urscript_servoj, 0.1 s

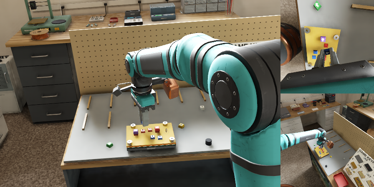R joints 4 13 99 0 68 90, 766 -54 817, 0 0 -100, 100 -7 0, 17. Base. Camera -30 287 1412, 81 -34 -49, -42 -91 -6
servoj([0.0781, 0.2294, 1.7283, 0.0054, 1.1788, 1.5646])
rq_move(215)
set_base([0.000, 0.000, 0.0000])

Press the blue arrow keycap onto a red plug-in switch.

servoj([0.0678, 0.2311, 1.7420, 0.0053, 1.1633, 1.7889])
rq_move(229)
